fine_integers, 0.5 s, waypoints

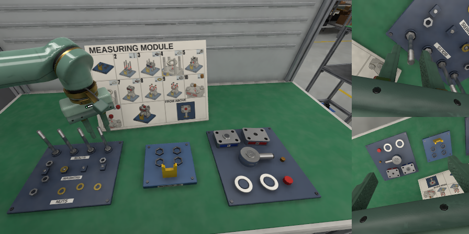R 330 -111 451, 0 0 -100, 0 100 0, 110. L 510 222 91, 0 0 -100, -58 82 0, 31. Base. Camera 181 0 439, 75 0 -67, 0 -100 0
33033,-11077,45140,17,-31411,5,11000,50979,22248,9147,9473,-29935,-37,3097,0,0,0

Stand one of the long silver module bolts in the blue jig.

33010,-11085,45148,17,-31412,5,11000,50999,22238,8185,9497,-30009,14,3397,24,-2,1
